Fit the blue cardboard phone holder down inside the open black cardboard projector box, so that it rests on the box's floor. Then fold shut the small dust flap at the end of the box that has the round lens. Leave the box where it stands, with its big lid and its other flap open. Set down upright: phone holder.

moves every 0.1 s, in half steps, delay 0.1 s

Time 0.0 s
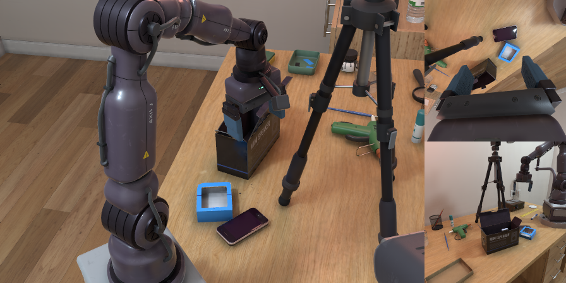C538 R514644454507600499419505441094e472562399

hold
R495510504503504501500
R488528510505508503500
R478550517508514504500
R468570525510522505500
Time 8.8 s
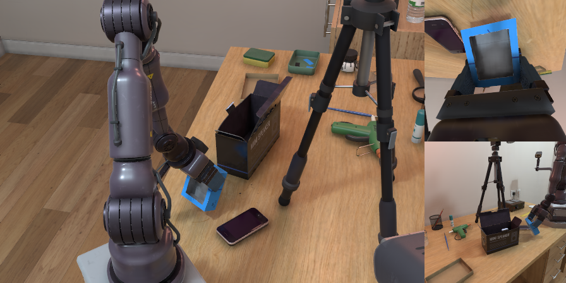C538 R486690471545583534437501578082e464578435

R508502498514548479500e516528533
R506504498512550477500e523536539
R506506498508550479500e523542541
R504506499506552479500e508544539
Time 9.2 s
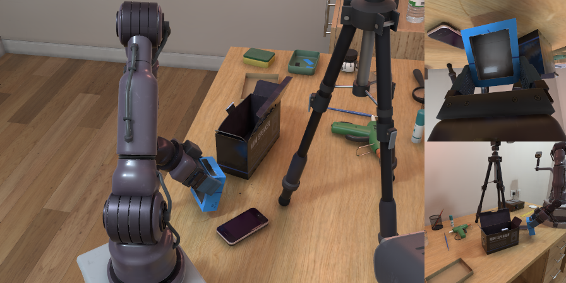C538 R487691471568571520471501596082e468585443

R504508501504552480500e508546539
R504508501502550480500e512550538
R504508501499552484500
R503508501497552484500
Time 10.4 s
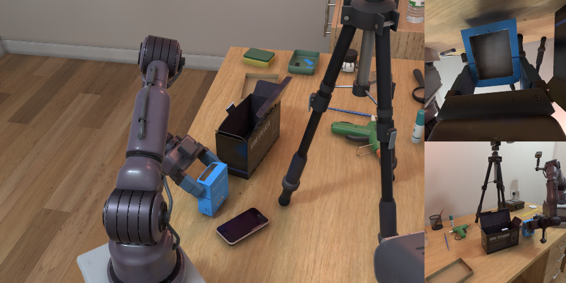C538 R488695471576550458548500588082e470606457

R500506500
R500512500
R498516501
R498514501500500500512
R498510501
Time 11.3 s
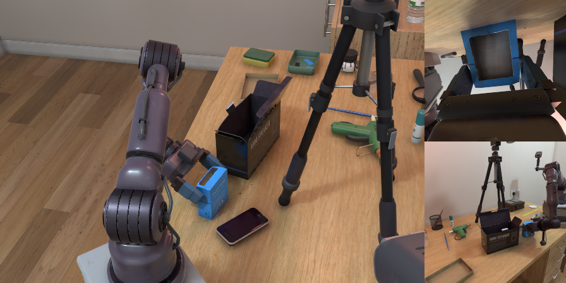C538 R488698471576550459548500588094e470609458

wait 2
R502484499504500507500
R504468499510500518500
R508448498516498531500
R507438496519494540500
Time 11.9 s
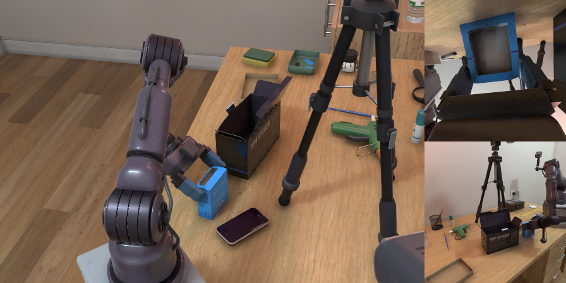C538 R489694471571559462548500588094e475598453

R507452496512482538500
R506476498500466534500
R504492501495456531500
R504500499494452527500
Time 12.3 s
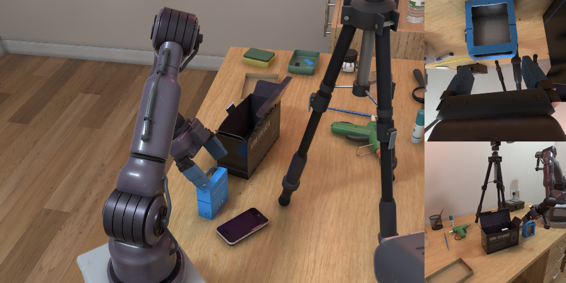C538 R490685471557579477530507595094e482585441

R502502499493452525500
R502502499493452525500
R500502500493452525500
R500502500491452524500
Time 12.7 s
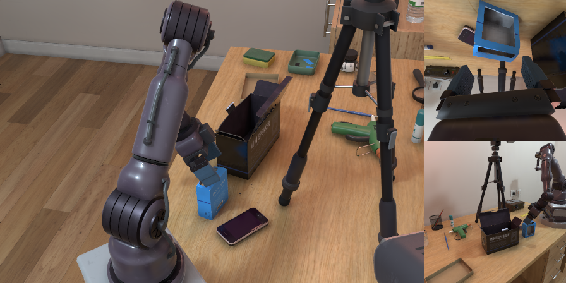C538 R491685470546589492491514599094e487581434

R500504500491452524500
R498504501493452525460
R496504499493452525460
R496502499493452525470
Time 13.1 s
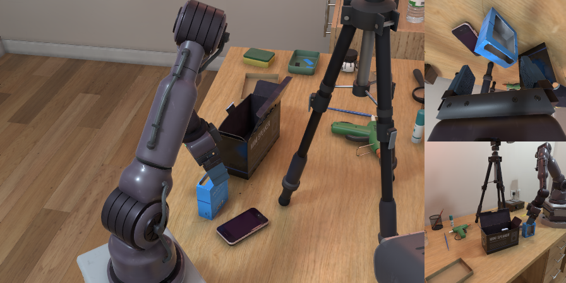C538 R490686470530595500454514588068e494580428

R496504499493452525500
R496504501493452525500
R496502501493454523500
R496502499492460521500
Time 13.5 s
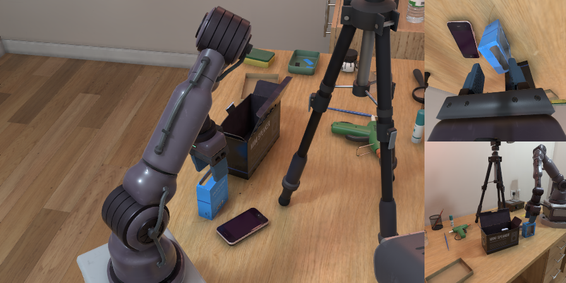C538 R489687470511599502424507565049e504583423

R497502499495470516500
R497502499497480509500
R498502501499490504500
hold
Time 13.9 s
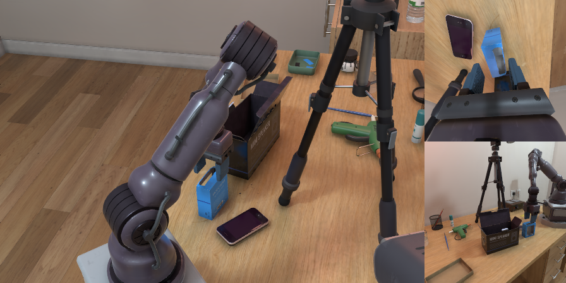C538 R489687470500600500412500548049e510586421

hold
hold
R500518500
R499538498500498500497
R499544498
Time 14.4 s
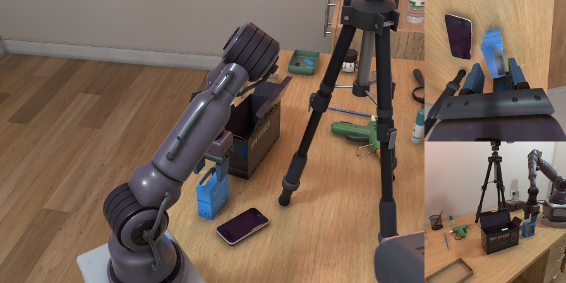C538 R489690470500600500412500548047e511588423

R500538500500500500497
R498524501
R500512500500500500497
hold
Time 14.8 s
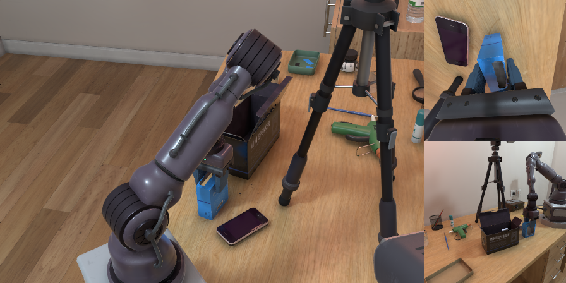C538 R488697470500600500412500547040e511592426

R500500500500500500497
hold
R500500500500500500497
hold
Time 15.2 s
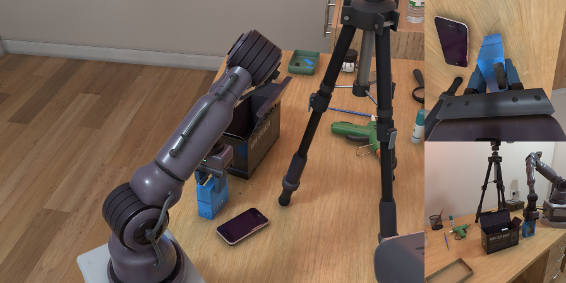C538 R489697470500600500412500547036e511592426

R500498500
R498480501e491484492
R497458503500504500500
R493434513500516500500
R488416523500530500500
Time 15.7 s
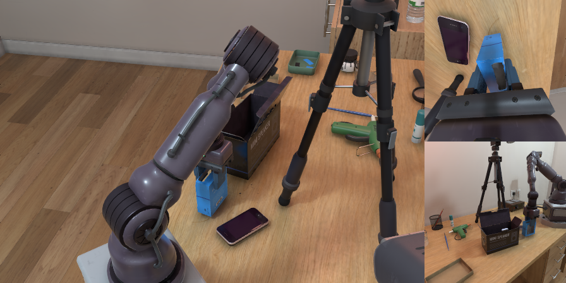C538 R488691471500600500413500550036e509587423

R483406533500540500500
R480404538500546500500
R479402540500550500500
R483404545500552500500
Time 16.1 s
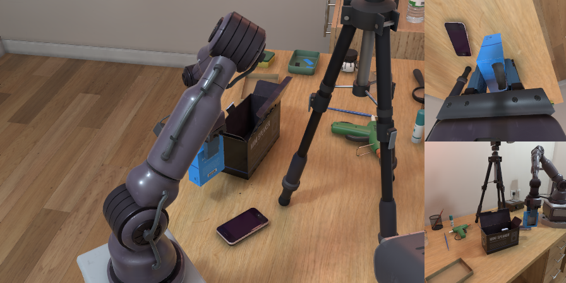C538 R484670478500600500432500574036e502578418

R495414552500554500500e464482507
R510426558500556500500
R529442564500556500500
R545460570500556500500
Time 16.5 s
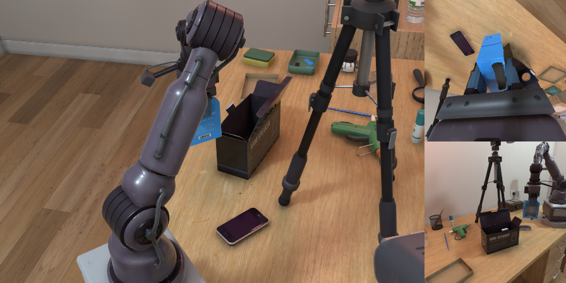C538 R484652489500600500467500595036e497577421

R559478576500554500500
R568492577500552500500
R574502577502550499500
R574510577501550497500e514574565
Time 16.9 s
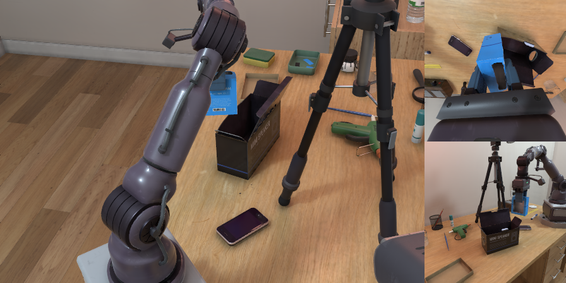C538 R497648506499600499507501600036e499587434

R562526571501548497500
R548542558500546500500
R530542543502534499500
R516534524501520497500
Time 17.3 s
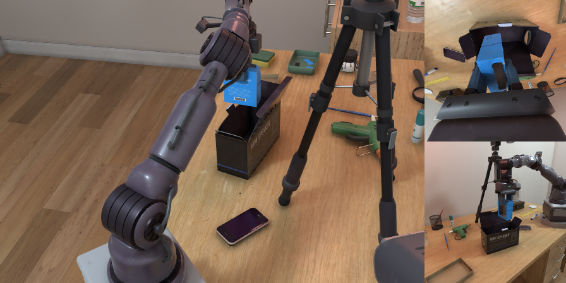C538 R510654520499600499541501591036e499603446

R505518511501510497500
hold
R501500502
hold
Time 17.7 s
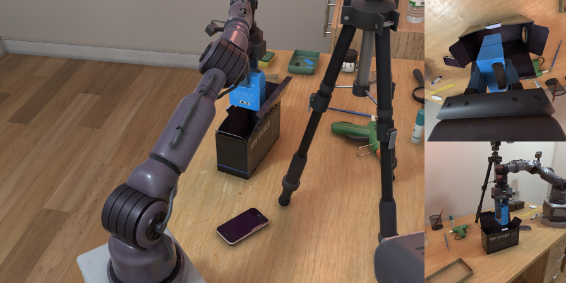C538 R511657522500600500548500588036e499605448

hold
R501516502
R501530502
R502538499
R502538499
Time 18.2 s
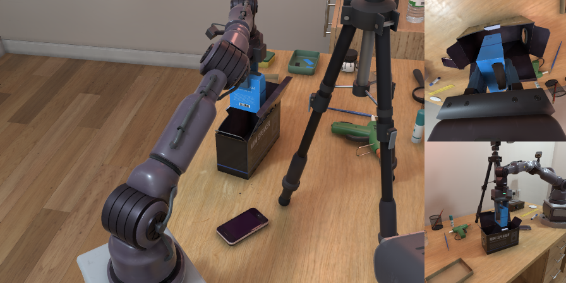C538 R511662522501600500547500588036e500607448

R500536500
R500536500
R502542499
R502550499
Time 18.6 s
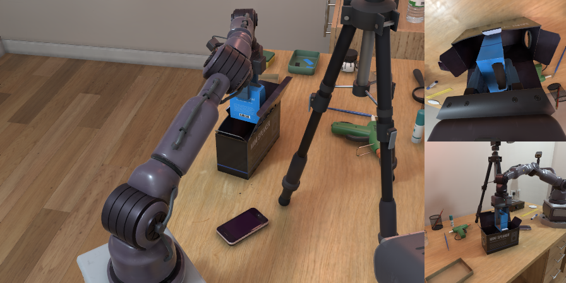C538 R511670522501600500547500588036e501610449

R502558499
R502564499
R502566499
R502564499
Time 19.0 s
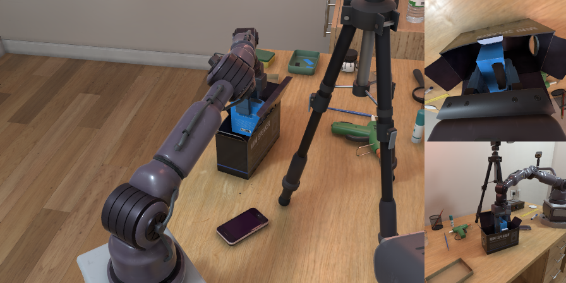C538 R511683522500600500547500588036e503616450

R500554500
R500542500
R502532499
R502526499500498500512
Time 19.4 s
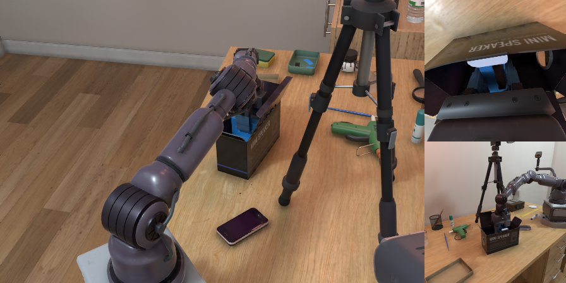C538 R512694522500600500547500588036e503622451

R500518500
hold
R500502500
hold
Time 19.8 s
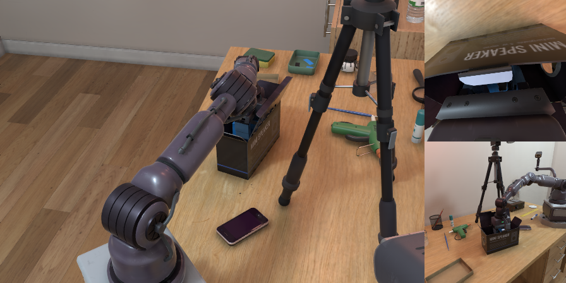C538 R512697522500600500547500588048e503623452

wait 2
R500478500
R501456502
R506432513508502498500e495458491
R514418525517500495460e494450487
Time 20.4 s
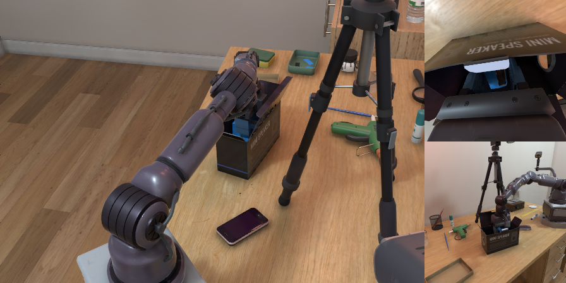C538 R512691522501600501547499588048e503618451

R524414545530500489460
R534420561541500483460
R539432578547500481474
R544448587548500481500
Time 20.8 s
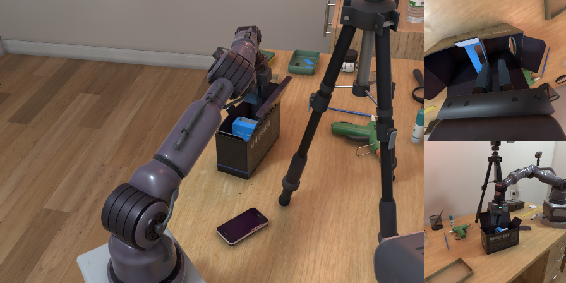C538 R518673533510596525546473585005e502611448

R546472588547500481500
R545490584543500482500
R535502566532500488500
R523504545520498492500
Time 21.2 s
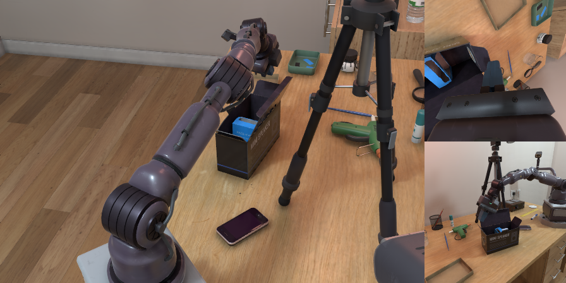C538 R527668552521581554540442571000e500620453

R512504524511498496500
R502504508504500499500
hold
R500502500
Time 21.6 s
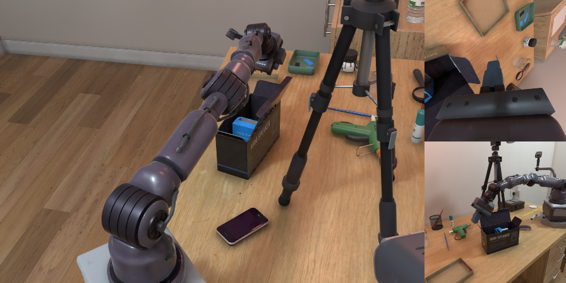C538 R529668556523577560539437567000e498624454

R500504500
R500516500
R500530500
R502536499
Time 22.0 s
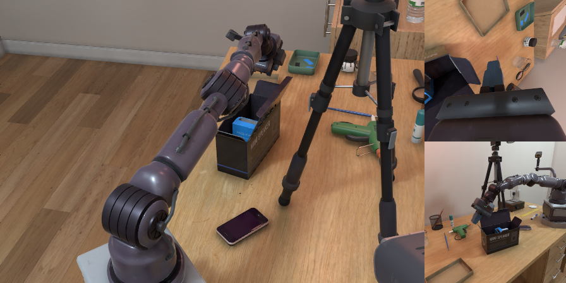C538 R529670556523577560539436567000e499626455

R499532498
R495524491
R490516482
R488502476
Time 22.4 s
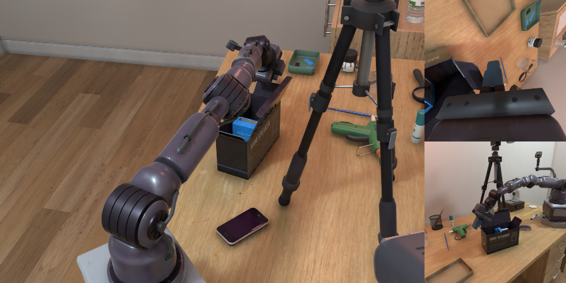C538 R529677554523577560539436567000e501624453

R486492475
R488488474500500500500
R486490475
R485494473e495456485
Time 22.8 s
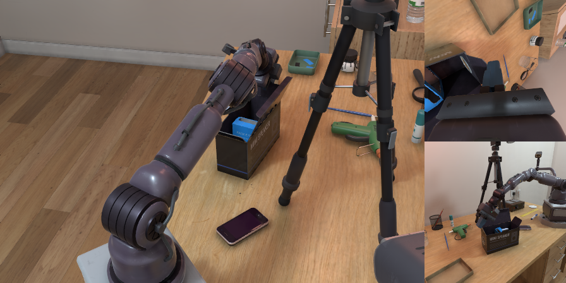C538 R526675549523577560538436567000e503613449

R485498473
R485508471
R484520469
R485528473
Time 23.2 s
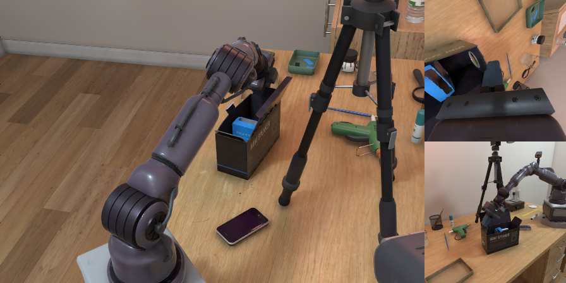C538 R523676543523577560539436567000e501606446

R490532480
R494532487
R496526495
R497514499
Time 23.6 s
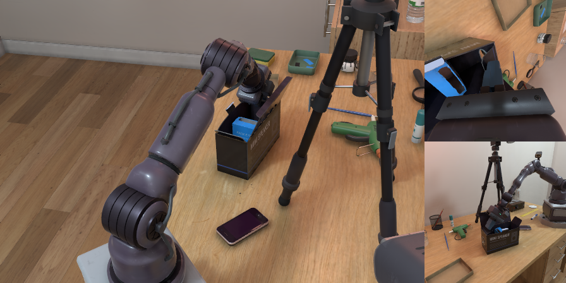C538 R521683539523577560539436567000e499605447

hold
R500502500
hold
R500500500
R500486500
R500466500
